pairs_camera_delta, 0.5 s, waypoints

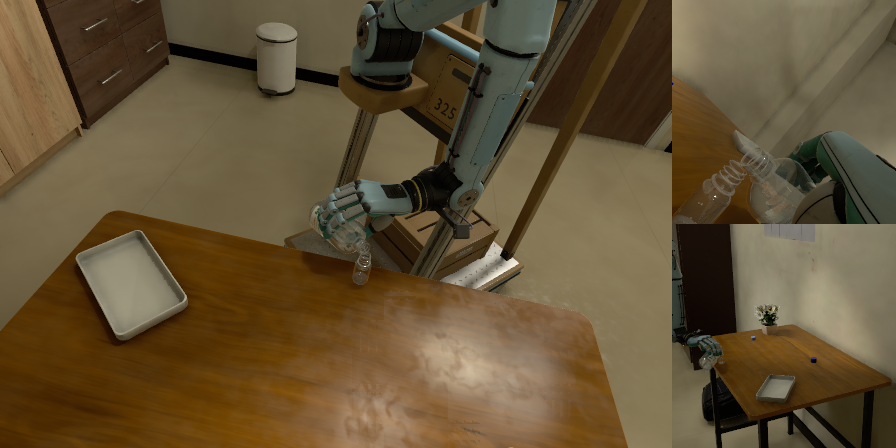R 6 20 714, -74 59 32, -58 -34 -74, 48, tips 17 14 124, 21 76 125, 3 78 125, -12 80 122, -28 76 109. Camera 576, 10 -70 -71

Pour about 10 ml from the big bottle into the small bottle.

position x=+0 y=-1 z=+0 rotation rx=-0.7 ry=+0.3 rz=-0.4 grip=-14 thumb thumb_x=+0 thumb_y=+31 thumb_z=-7 index index_x=+0 index_y=-17 index_z=-3 middle middle_x=+0 middle_y=-9 middle_z=-2 ring ring_x=+0 ring_y=-2 ring_z=+0 little little_x=+0 little_y=-1 little_z=+0
